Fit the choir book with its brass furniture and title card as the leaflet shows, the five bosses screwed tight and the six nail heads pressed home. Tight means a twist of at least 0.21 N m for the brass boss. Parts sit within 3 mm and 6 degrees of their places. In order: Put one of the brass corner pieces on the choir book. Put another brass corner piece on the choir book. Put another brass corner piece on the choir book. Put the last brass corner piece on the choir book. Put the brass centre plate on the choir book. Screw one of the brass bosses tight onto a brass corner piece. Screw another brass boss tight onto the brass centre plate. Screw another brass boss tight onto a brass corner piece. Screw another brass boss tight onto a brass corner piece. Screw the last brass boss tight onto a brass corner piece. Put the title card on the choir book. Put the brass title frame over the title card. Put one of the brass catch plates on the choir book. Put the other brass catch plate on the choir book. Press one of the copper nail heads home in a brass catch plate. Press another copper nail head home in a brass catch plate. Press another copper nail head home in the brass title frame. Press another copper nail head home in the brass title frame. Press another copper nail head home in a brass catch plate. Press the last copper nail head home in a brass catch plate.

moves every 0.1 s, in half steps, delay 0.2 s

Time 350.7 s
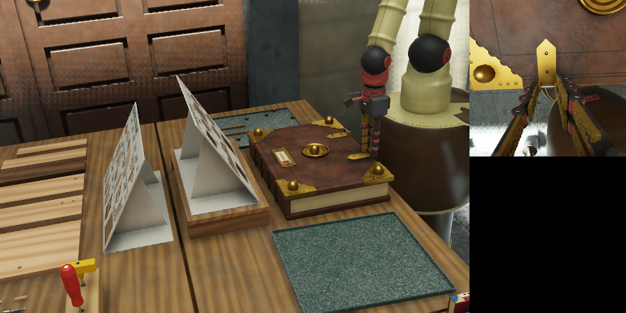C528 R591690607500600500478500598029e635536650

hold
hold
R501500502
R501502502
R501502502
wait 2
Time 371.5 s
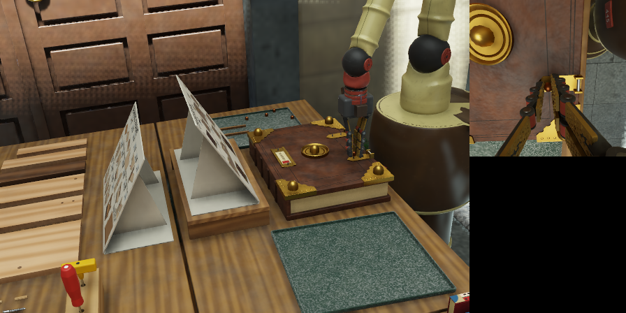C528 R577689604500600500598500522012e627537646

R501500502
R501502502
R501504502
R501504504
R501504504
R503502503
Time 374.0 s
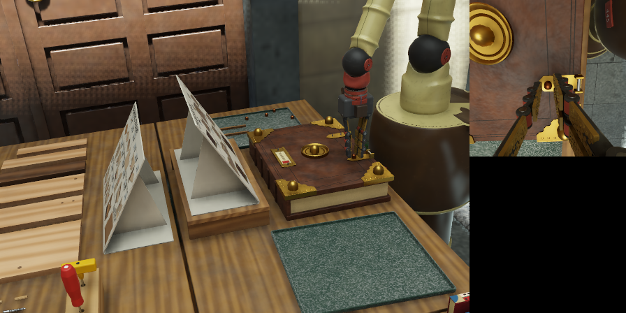C528 R578688604500600500598500522020e628537646

hold
hold
R503498503500500500480
hold
hold
hold
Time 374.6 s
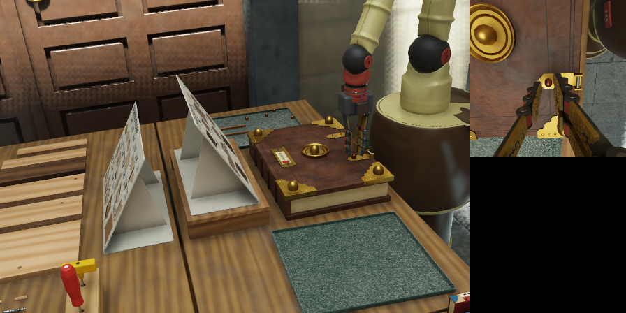C528 R578687604500600500598500522020e629537646

hold
hold
hold
hold
hold
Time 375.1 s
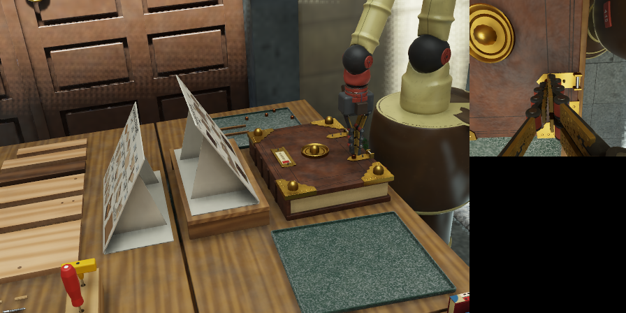C528 R578687604500600500598500522000e629537646

hold
R500500503
R500502503
R501504504
R501502504
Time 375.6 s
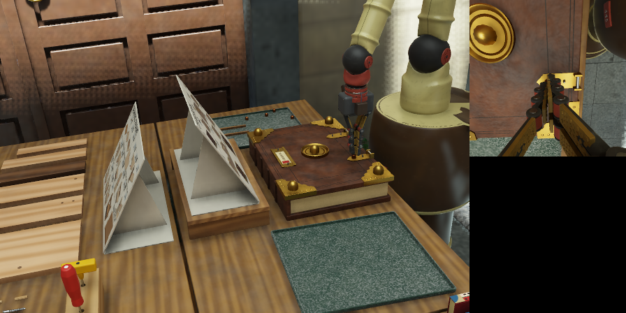C528 R578687604500600500598500522000e628537646

R503504503
hold
R503502503
hold
hold
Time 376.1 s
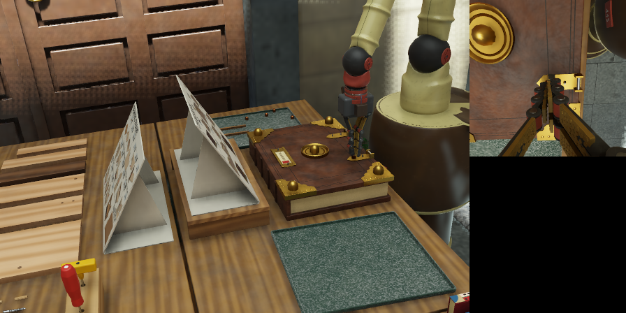C528 R578688604500600500598500522000e628537646

hold
R503504503
R503506503
R503508503
R502508506
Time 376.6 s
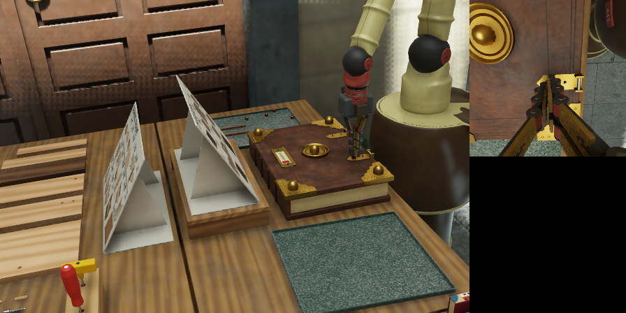C528 R577689604500600500598500522000e627537646

R501508504
hold
hold
R503510503
R503514503
R503516503
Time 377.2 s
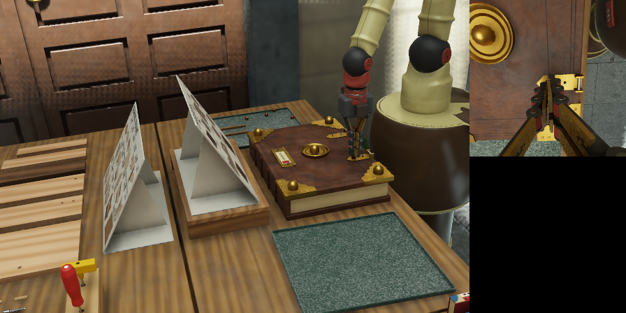C528 R577689604500600500598500522000e627537645

R503518503
hold
hold
R503510503
R501502502
R501496502
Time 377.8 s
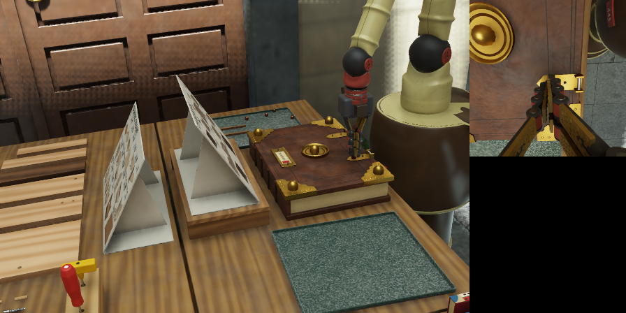C528 R577689604500600500598500522000e627537645

R501490502500500500521
R503488503
hold
hold
hold
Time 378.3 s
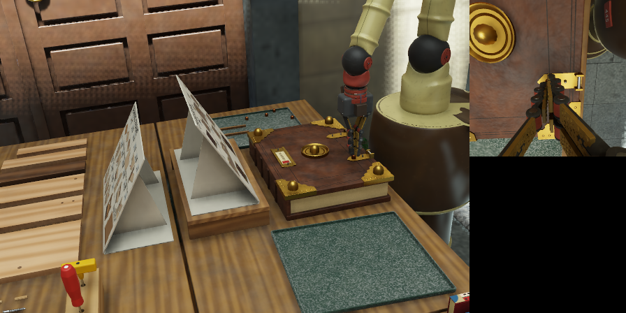C528 R578687603500600500598500522008e628537646

hold
hold
hold
hold
R501502504
R500508503
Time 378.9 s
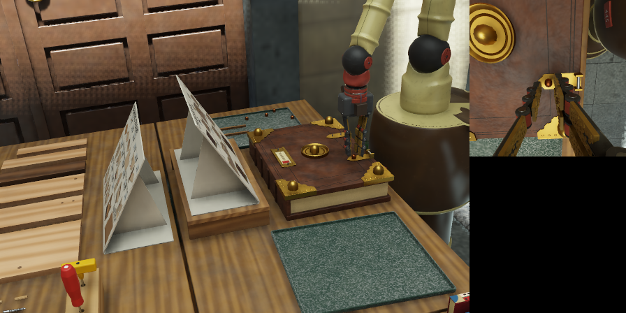C528 R577687603500600500598500522021e628537646

R501512502
R501510502
R503506503
hold
hold
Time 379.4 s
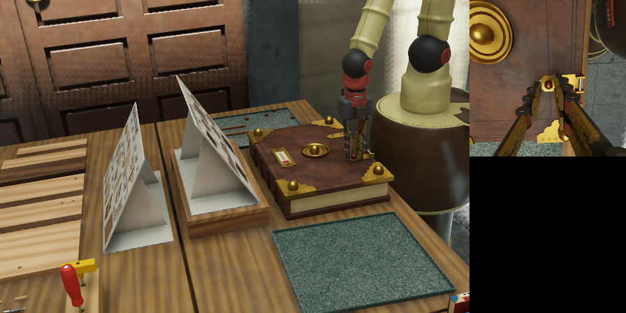C528 R577690603500600500598500522021e626538645

hold
R500496503500500500491
hold
hold
R503498503
hold
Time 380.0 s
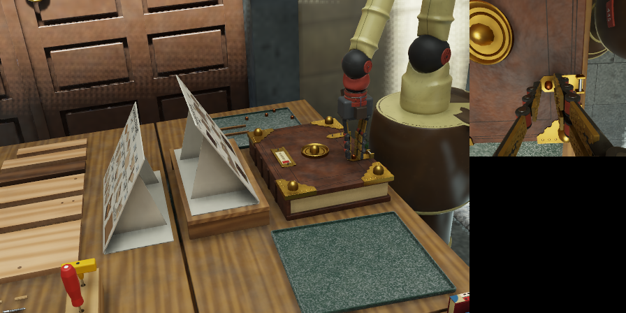C528 R577690604500600500598500522021e626538645

hold
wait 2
R500494503
R501492504
hold
R503492503
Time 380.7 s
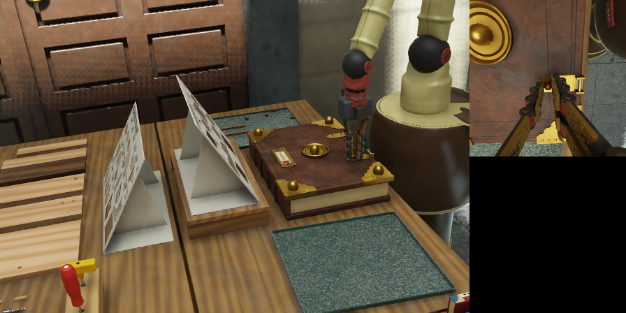C528 R578690604500600500598500522013e626538645

R503492503
hold
hold
hold
R503472503
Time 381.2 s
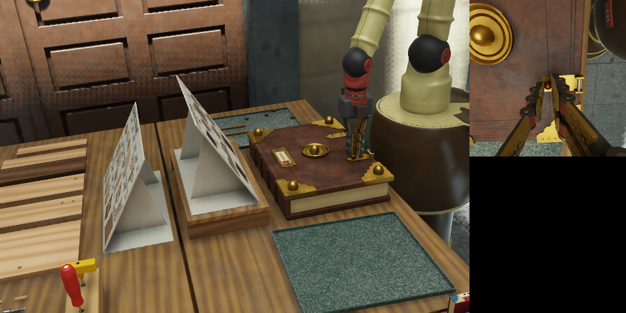C528 R578689604500600500598500522012e627537645

R500448510500500500504
R491438536498500501500
R480452568500500500503
R472472592
R468490601500500500504
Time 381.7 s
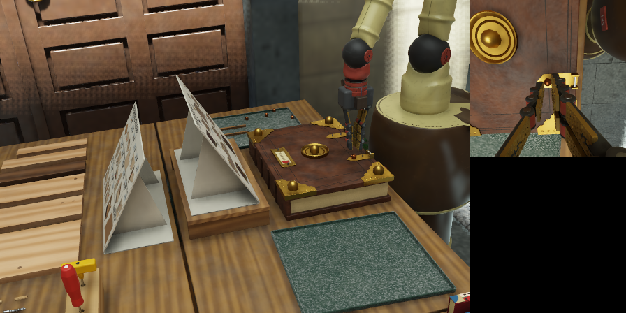C528 R577680608500600500598500522012e634534653

R468500606
R467502609503500500503
R467502609
R466502607503500500505
R468502606
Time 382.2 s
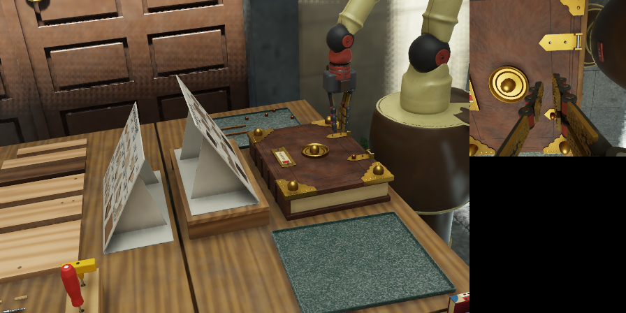C528 R568679636500600499598500522017e635533659

R469500605
R469500605
R468498606
R470498609
R472498611503500500505
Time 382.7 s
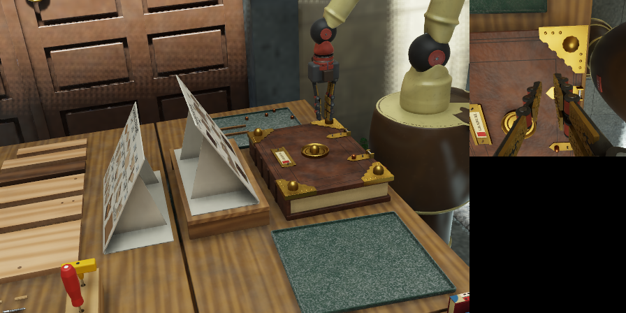C528 R560679659501600498598500522020e631534664

R472498611
R467500609
R469502608
R472506608504500502505
R478512606
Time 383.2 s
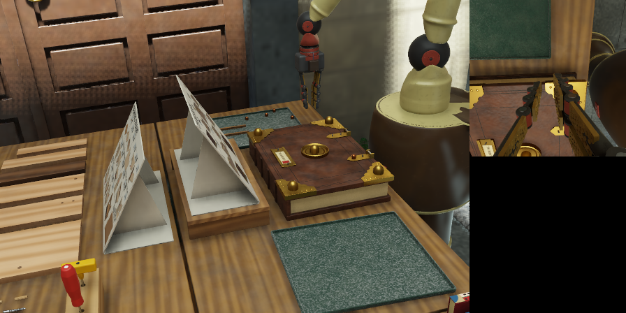C528 R551679689501600498598500522024e622536671

R482522605503500500497
R484530604
R482534602
R482534602504500502507
R484538598
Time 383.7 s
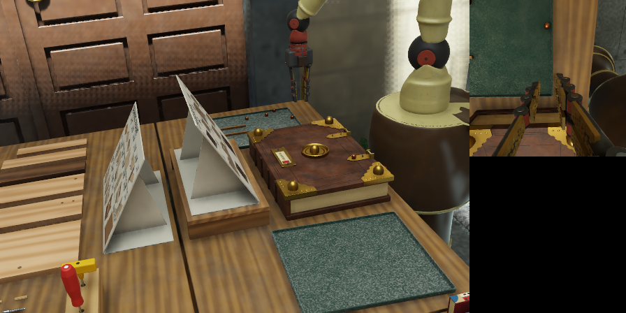C528 R546685716501600498598500522025e611541684

R487546583
R491554562
R494556533503500500500
R499552511
R502534499
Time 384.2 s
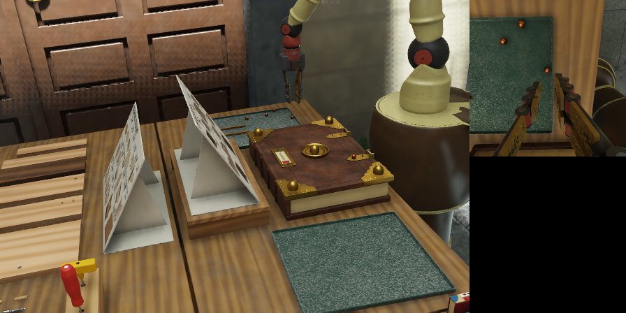C528 R543696734500600499598500522022e600550696

hold
hold
R503496500
hold
hold
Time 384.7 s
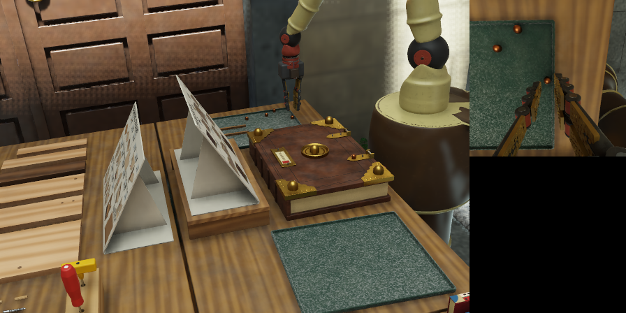C528 R542702734500600500598500522022e598552697

hold
R502496496
hold
hold
hold
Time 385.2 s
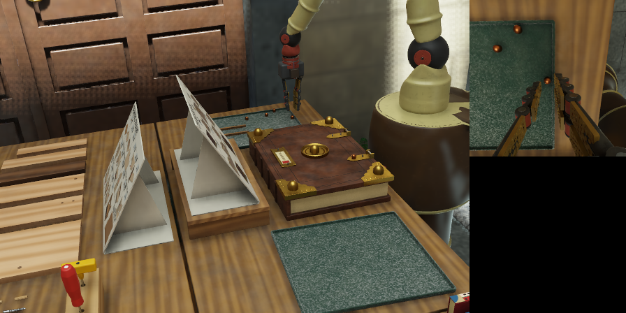C528 R542702734500600500598500522022e598552697

R502510499
R502524499
R503530497
R502524499
R503518497
R503512497
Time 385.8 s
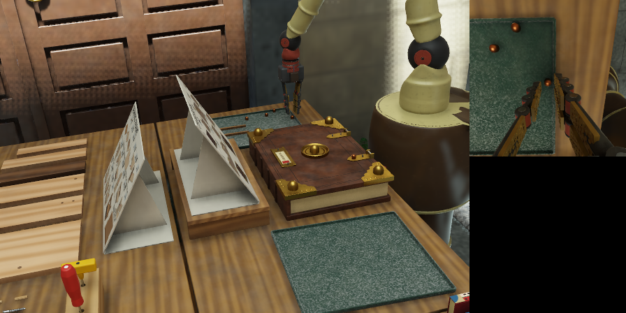C528 R542707734500600500598500522022e595555699

R503506497
hold
hold
hold
R503496500500500500494
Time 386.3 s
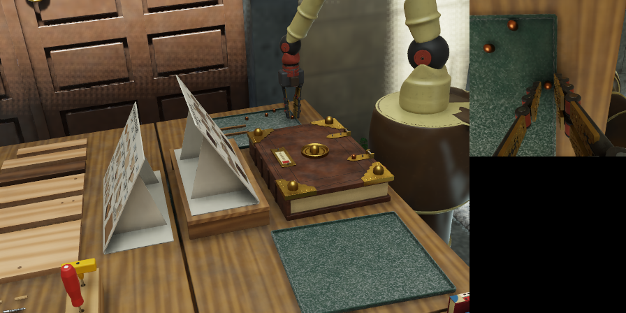C528 R542710734500600500598500522022e594557700

hold
hold
R502496499500500500504
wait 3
R502498499
R502498499500500500491
hold
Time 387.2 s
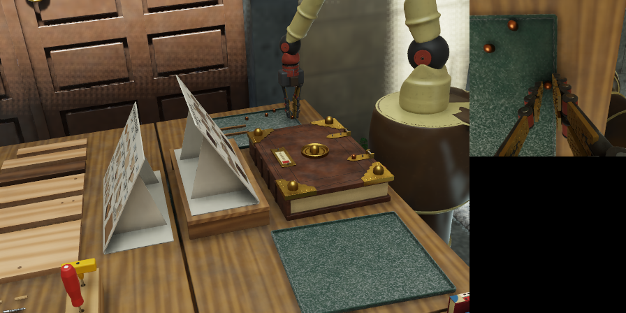C528 R542710734501600500598500522016e594557700

hold
hold
hold
R504498499
hold
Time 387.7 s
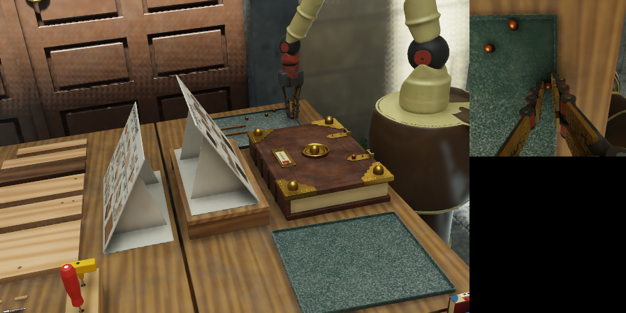C528 R542710734501600500598500522010e594557700

R504502499
hold
hold
hold
R504502499500500500509
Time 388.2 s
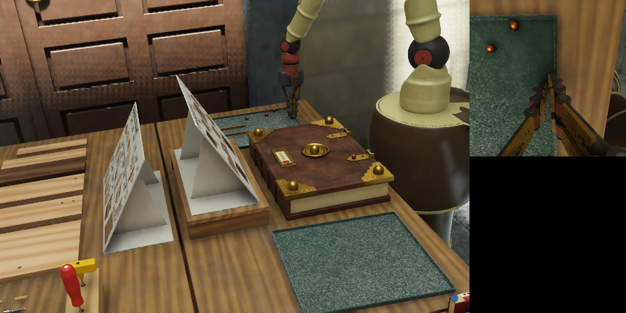C528 R542709734500600500598500522002e594556699

hold
hold
hold
hold
hold
hold
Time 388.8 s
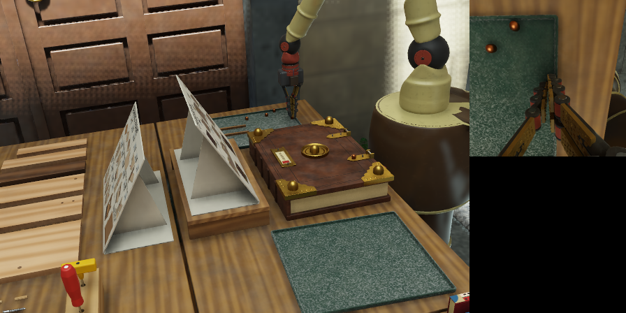C528 R542709734500600500598500522011e594556699

hold
hold
hold
R504500499500500500494
hold
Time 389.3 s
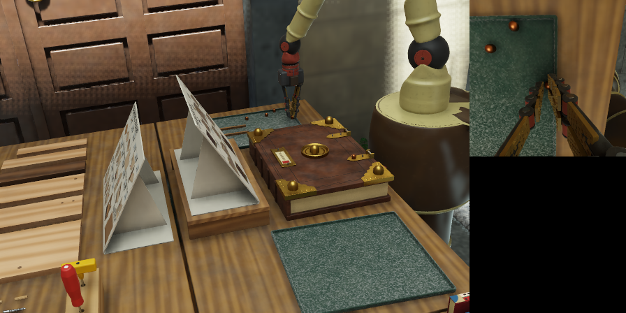C528 R542710734500600500598500522014e594557700

hold
hold
R504500499500500500504
hold
hold
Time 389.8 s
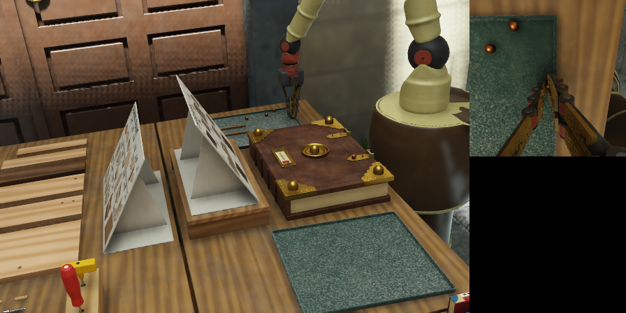C528 R542709734500600500598500522007e594556700

R503498497
R503496497
R503494497
R502492499
R502490499
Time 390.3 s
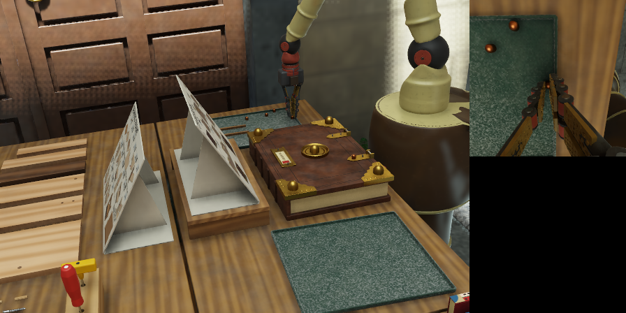C528 R542709734501600499598499522008e595556699

R503492500501500502508
R503494500
hold
hold
hold
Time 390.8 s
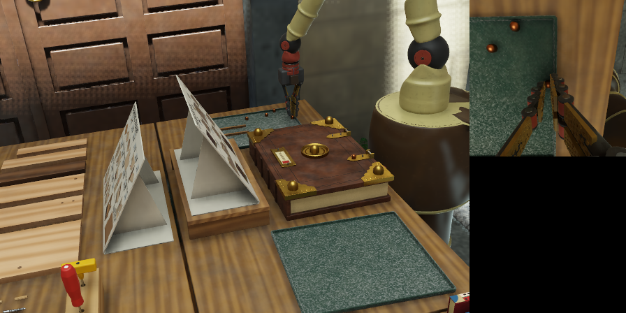C528 R542708734500600500598500522009e595556699

hold
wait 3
R503500497
R503502497
R504504499
R503502500
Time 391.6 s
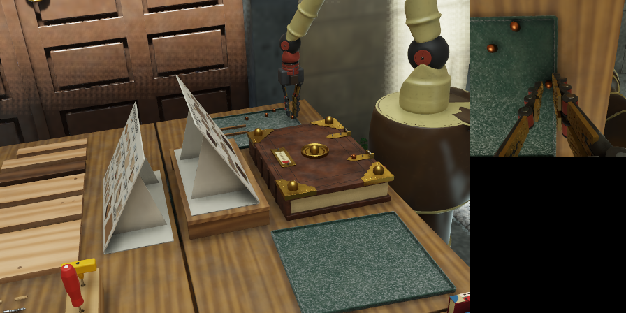C528 R542709734500600500598500522016e595556699

R502500499
R497498497
R495496497
R495496497
R493498498
